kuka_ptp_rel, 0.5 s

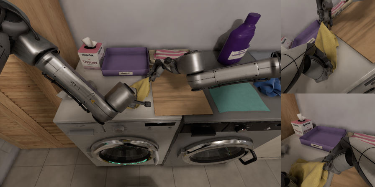R joints 80 59 -101 115 23 -25 123, 634 -45 92, -9 58 -81, 99 15 0, 0, tips 17 42 135, 26 53 135, 6 53 136, -11 51 132. L joints 95 38 -121 132 28 -71 133, 519 38 14, 0 -1 -100, -100 5 0, 0, tips 19 -51 129, 25 -60 134, 6 -60 133, -11 -61 132. Torso joints 705. Base. Head 0 49. Camera 133 -1 551, 66 0 -75, 0 -100 0

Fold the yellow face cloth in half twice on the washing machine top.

L: PTP_REL {A1 -0.06, A2 0.00, A3 0.04, A4 0.60, A5 -0.11, A6 -0.57, A7 0.28}
L: SET_thumb({thumb_x 0.1, thumb_y -3.5, thumb_z -0.7})
L: SET_index({index_x -1.1, index_y 2.9, index_z -1.0})
L: SET_middle({middle_x 0.0, middle_y 2.6, middle_z -0.6})
L: SET_ring({ring_x 0.0, ring_y 2.5, ring_z 0.0})
